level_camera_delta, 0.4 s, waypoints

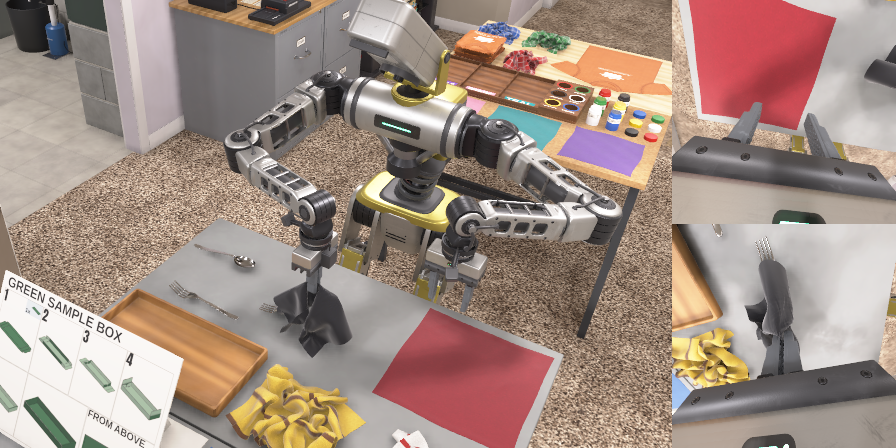R 0 1005 1132, 0 100 0, 51 0 86, 3. L 277 951 1046, 0 100 0, -86 -1 50, 60. Base. Camera 1952, 3 59 80, 100 -5 0

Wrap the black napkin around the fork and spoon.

R500500500500500500497 L500500500 B499500500
